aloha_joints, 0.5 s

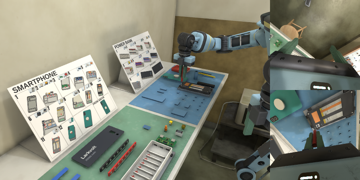R joints 67 52 -44 108 -112 106 164, 460 -320 914, 0 -1 -100, -85 52 0, 11. L joints 124 93 -90 138 -80 100 -119, 290 390 1041, 0 0 -100, -25 97 0, 110. Torso joints 454. Base. Camera 529 855 1418, 16 -87 -46, -98 -17 0
[2.164, 1.625, -1.569, 2.414, -1.403, 1.737, -2.081, 1.00, 1.164, 0.907, -0.771, 1.889, -1.960, 1.843, 2.866, 0.10, 0.454, 0.000, 0.000, 0.000]

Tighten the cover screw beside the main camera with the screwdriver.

[2.164, 1.625, -1.569, 2.414, -1.403, 1.737, -2.081, 1.00, 1.178, 0.918, -0.788, 1.894, -1.945, 1.835, 2.689, 0.03, 0.454, 0.000, 0.000, 0.000]
